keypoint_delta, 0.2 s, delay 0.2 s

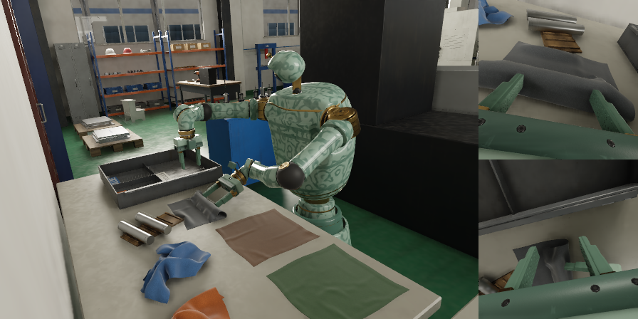R -235 439 1260, 0 100 0, 85 0 52, 60. L -144 540 1120, -79 37 -49, -53 0 85, 100. Base. Camera 570, -2 32 95, 100 7 0

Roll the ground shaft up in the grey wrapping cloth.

R500500500 L481505488501499501501499501 B500500500
